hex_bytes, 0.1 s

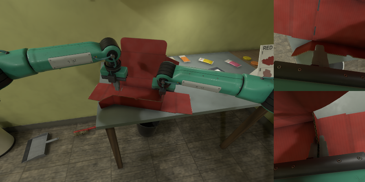R 141 487 515, 9 92 39, 98 0 -21, 2. L -97 412 470, 2 100 9, 98 0 -19, 0. Base. Head 5 43. Camera 526, 0 68 73, 100 0 0

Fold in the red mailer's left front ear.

800800800800800800F8A73B7988AD81379A7FDFFF800800800800800
